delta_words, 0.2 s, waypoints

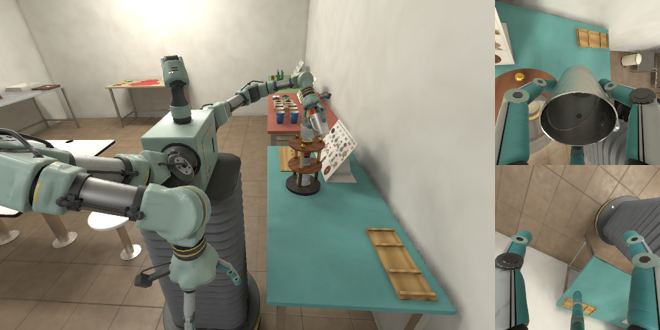R -117 491 292, 0 100 0, 7 0 100, 142, tips 0 -82 147, 71 41 147, -71 41 147. L 341 435 1138, 26 79 -55, 33 -61 -72, 70, tips 0 44 146, 37 -22 146, -37 -22 146. Base. Camera 867, -2 50 86, 100 4 0

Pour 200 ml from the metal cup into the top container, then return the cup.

R right 0m500500500 L up 2 away 1 tipnear 6 tipright 3 close 15t500473493i466520486m534520486 B500500500
